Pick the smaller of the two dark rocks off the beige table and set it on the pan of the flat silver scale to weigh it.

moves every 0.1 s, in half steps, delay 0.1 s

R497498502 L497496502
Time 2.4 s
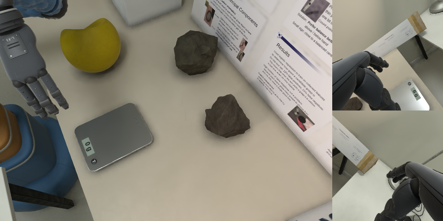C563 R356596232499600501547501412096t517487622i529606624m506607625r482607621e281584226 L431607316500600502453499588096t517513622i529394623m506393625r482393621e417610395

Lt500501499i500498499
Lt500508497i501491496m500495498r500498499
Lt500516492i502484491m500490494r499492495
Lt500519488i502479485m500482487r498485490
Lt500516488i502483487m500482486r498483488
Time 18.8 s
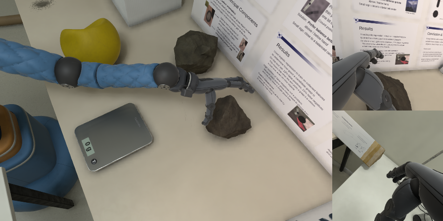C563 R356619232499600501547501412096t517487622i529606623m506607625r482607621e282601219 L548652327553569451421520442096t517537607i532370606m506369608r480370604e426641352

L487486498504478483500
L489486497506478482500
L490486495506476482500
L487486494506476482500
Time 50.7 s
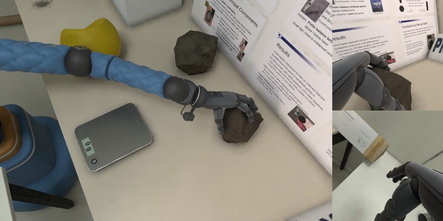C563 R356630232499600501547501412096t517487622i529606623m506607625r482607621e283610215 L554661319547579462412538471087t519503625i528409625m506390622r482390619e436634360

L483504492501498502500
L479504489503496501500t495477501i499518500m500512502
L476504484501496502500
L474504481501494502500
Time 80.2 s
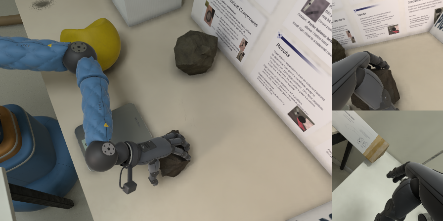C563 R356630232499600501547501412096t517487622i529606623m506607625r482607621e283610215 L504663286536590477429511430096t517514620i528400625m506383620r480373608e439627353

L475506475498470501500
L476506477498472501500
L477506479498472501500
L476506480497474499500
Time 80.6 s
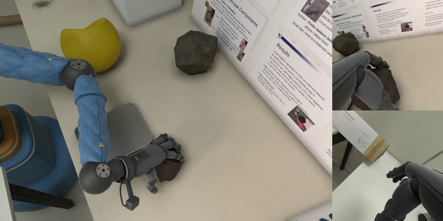C563 R356630232499600501547501412096t517487622i529606623m506607625r482607621e284610215 L501663283540590485445511417096t517514620i528400625m506382620r480373608e438630341

L477506481497476499500
L478506483497476499500
L481506484497478499500e492500456
L483508484497480502500e495492461
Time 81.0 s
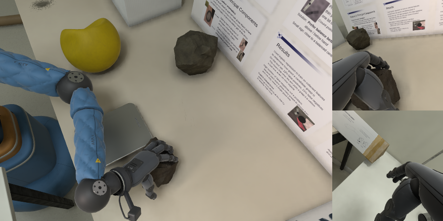C563 R356630232499600501547501412096t517487622i529606623m506607625r482607621e284610215 L498663281543590492459511410096t517514620i528400625m506383621r480373608e437631333

L488508488496486500500e496494470
L489506490497494499500
hold
hold
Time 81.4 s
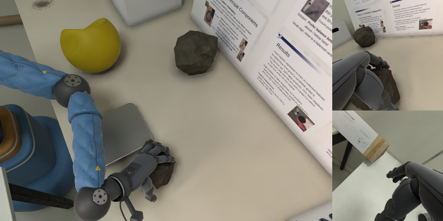C563 R356630232499600501547501412096t517487622i529606623m506607625r482607621e284610215 L497663281543590494464511408096t517514620i528400625m506383621r480373608e437630331

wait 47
L493500493i500499500m500509503
L493490493t500507498i501490497m500502499r500500499e504486491
L495478491t500518492i502480490m500493494r500497497e506472491
L498470492t500521487i503476485m500489490r500496497e506468491
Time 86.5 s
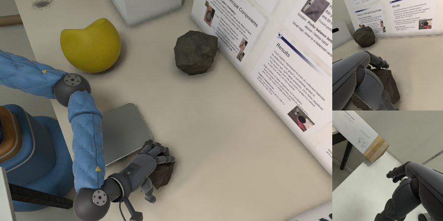C563 R356630232499600501547501412096t517487622i529606623m506607625r482607621e284610215 L497662279542590494463511408096t517522618i530389622m506382619r480373607e438627331

L501472502496504500500i502483487m500491492r500496497
L502480511492512502500i501489489m500492492
L502482515490518504500
R496498500 L500484516490520504500t500501499
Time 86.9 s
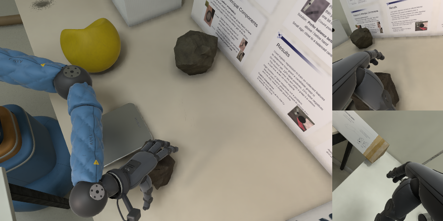C563 R356630232499600501547501412096t517487622i529606623m506607625r482607621e284610215 L498657280540590486456506410096t517536607i532371607m506370608r479369604e440623337

L500486516490522504500
L502486515489524505500
R498498501 L502484515489526505500
L500484516489528505500
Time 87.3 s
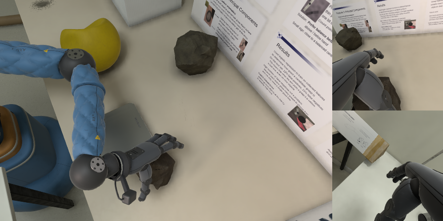C563 R356630232499600501547501412096t517487622i529606623m506607625r482607621e284610214 L498655283534590472440497420096t517537606i532370607m506369607r479369604e441621349

L502486518487530506500
L502486518485532507500
L500488516485532507500
L500490516487532506500
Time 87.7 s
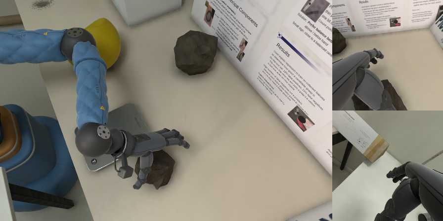C563 R356630232499600501547501412096t517487622i529606623m506607625r482607621e284610214 L498653285521587456424487437096t517537606i532370607m506369607r479369604e440616364

L500490516487532506500
L498494515485534507500
L498498515485534507500
L498498515485534507500
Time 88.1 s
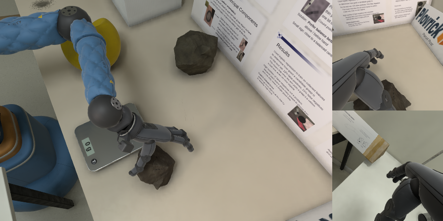C563 R356630232499600501547501412096t517487622i529606623m506607625r482607621e284610214 L498652288504583444411478460096t517537606i532370607m506369607r479369604e437609376

L498498513485534507500
L497500511485534507500
L497500511485532507500
L496502512485532507500
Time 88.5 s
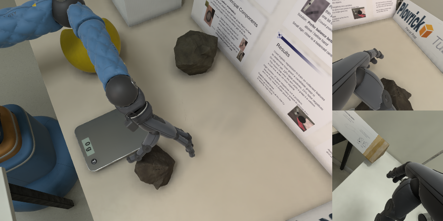C563 R356630232499600501547501412096t517487622i529606623m506607625r482607621e284610214 L497653289484576437406470487096t517537606i532370607m506369607r479369604e434604382

L495504510487532506500
L495506508487532506500
L494508506487530506500
L493508504487528506500
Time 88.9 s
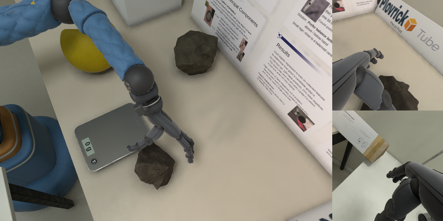C563 R356630232499600501547501412096t517487622i529606623m506607625r482607621e284610214 L496654291465568435407465513096t517537606i532370607m506369607r479369604e433604383

L493508504489526505500
L493508504489526505500
L492510502490524504500
L494510501490522504500
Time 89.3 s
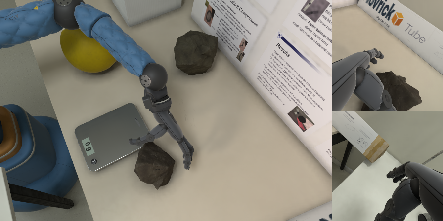C563 R356630232499600501547501412096t517487622i529606623m506607625r482607621e284610214 L494657292451561438413464534096t517537606i532370607m506369607r479369604e435607380

L492510502492520502500
L492506502492516502500
L494500501
L496498500
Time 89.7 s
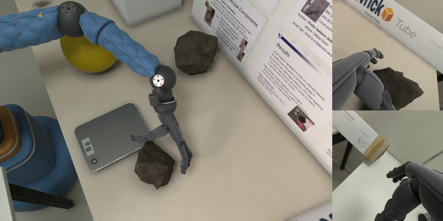C563 R356630232499600501547501412096t517487622i529606623m506607625r482607621e284610214 L493659292443557441418465545096t517537606i532370607m506369607r479369604e436610377

L496498500500502500500
hold
hold
hold
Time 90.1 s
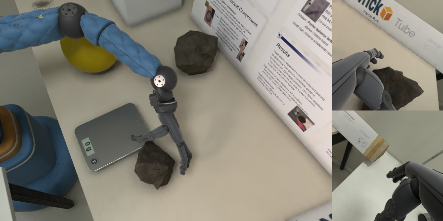C563 R356630232499600501547501412096t517487622i529606623m506607625r482607621e284610214 L493659292442557441419464546096t517537606i532370607m506369607r479369604e436611376

hold
L498496501
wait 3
R497494502
R497488502e498490504 L497498499e502498492
R497480502e497482507 Le503494489
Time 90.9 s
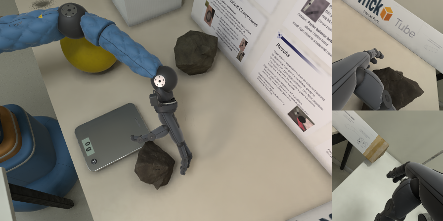C563 R356629232499600501547501412096t517487622i529606623m506607625r482607621e283609215 L493659291442557441419464546096t517537606i532370607m506369607r479369604e436610376

R497472502e496480509 L498496501e502492487
R497468502e496478512 Le501490486
R497464502e496474512 Le501488486
R496462500e497474514 Le500488484
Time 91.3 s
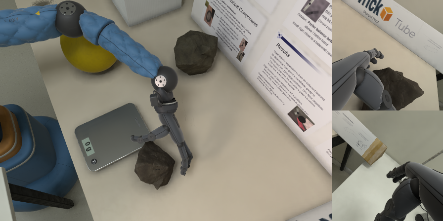C563 R355622233499600501547501412096t517487622i529606623m506607625r482607621e282604217 L493659292442556441419464546096t517537606i532370607m506369607r479369604e436607374

R497460499e497474514 Le498488482
R498462501e498474515 Le498486482
R498466501e497476514 L497498502e498488482
R497470499e497480511 L497496502e497492483
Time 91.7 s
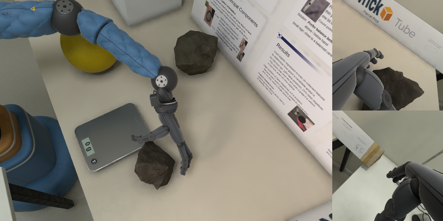C563 R355614233499600501547501412096t517487622i529606623m506607625r482607621e282598220 L493659292442557441419464546096t517537606i532370607m506369607r479369604e436603372

R497476499e499486510 Le498494485
R497484499e500492507 L496494500
L497494499
R498498501
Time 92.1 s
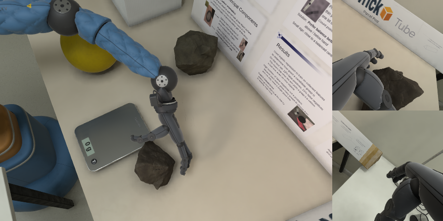C563 R355611232499600501547501412096t517487622i529606623m506607625r482607621e281595221 L493659292442557441419464546096t517537606i532370607m506369607r479369604e436602370

hold
hold
hold
hold
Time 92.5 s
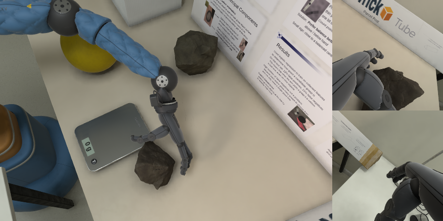C563 R356611232499600501547501412096t517487622i529606623m506607625r482607621e281596221 L493659292442557441419464546096t517537606i532370607m506369607r479369604e436602370

hold
Le498516497
Le496524498
Le495526496
hold
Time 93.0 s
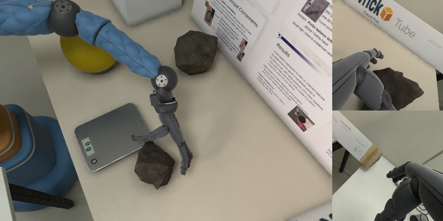C563 R356611232499600501547501412096t517487622i529606623m506607625r482607621e281596221 L493659292442557441419464546096t517537606i532370607m506369607r479369604e435605371

Le494524494
hold
Le494526494
Le493530493
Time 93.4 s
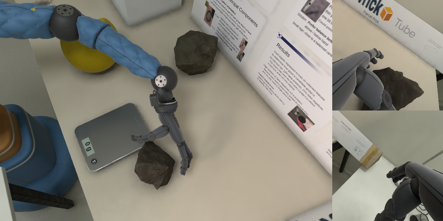C563 R356611232499600501547501412096t517487622i529606623m506607625r482607621e281596221 L493659292442557441418464546096t517537606i532370607m506369607r479369604e434609371

Le492530491
Le493528488
L496496500e492528486
Le491530482
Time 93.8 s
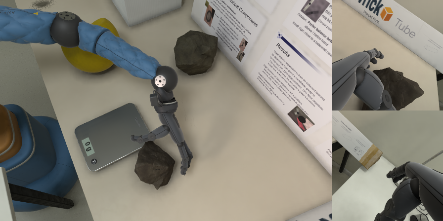C563 R356611232499600501547501412096t517487622i529606623m506607625r482607621e281596221 L493659292442557441418464546096t517537606i532370607m506369607r479369604e432615370

Le491530482
Le490530480
Le491528477
Le492526475
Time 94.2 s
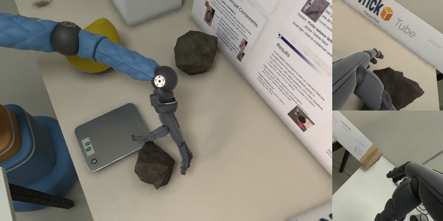C563 R356611232499600501547501412096t517487622i529606623m506607625r482607621e281596221 L493659292442557441418464546096t517537606i532370607m506369607r479369604e430621367

Le490526473
Le491524470
Le492522467
Le492520465
